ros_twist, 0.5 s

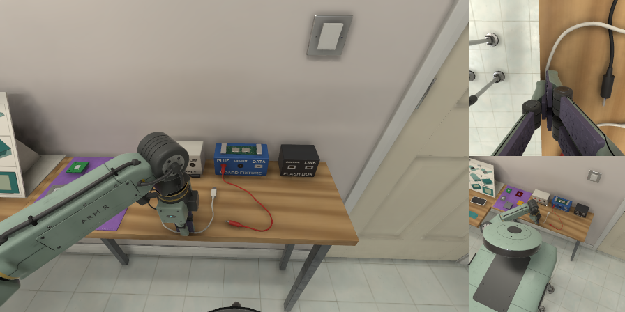R 526 125 19, 0 0 -100, 100 -3 0, 0. Base. Head 0 41. Camera 240 0 516, 75 0 -66, 0 -100 0

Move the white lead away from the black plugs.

twist: {linear: {x: 0.003, y: 0.000, z: 0.020}, angular: {x: 0.00, y: 0.00, z: 0.00}}
gripper: {position: 0.000}
cmd_vel: {linear: {x: 0.000, y: 0.000}, angular: {z: 0.000}}
head: {pan: 0.00, tilt: 0.00}
